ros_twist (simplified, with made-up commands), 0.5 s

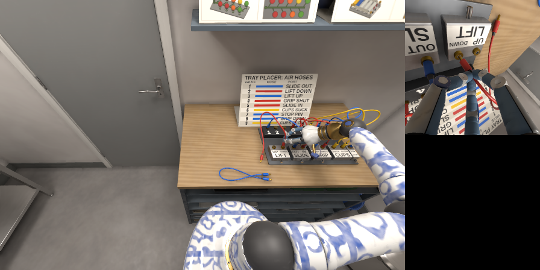R 518 -267 106, 40 52 -75, 26 72 64, 1, tips 0 -8 146, 9 3 149, -9 2 149. Base. Head 0 50. Camera 17 151 736, 64 0 -77, 0 -100 0

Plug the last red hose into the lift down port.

twist: {linear: {x: -0.010, y: -0.008, z: -0.004}, angular: {x: 0.00, y: 0.00, z: 0.00}}
gripper: {position: 0.000}
thumb: {thumb_x: 0.000, thumb_y: 0.000, thumb_z: 0.000}
index: {index_x: 0.000, index_y: 0.000, index_z: 0.000}
middle: {middle_x: 0.000, middle_y: 0.000, middle_z: 0.000}
cmd_vel: {linear: {x: 0.000, y: 0.000}, angular: {z: 0.000}}
head: {pan: 0.00, tilt: 0.00}
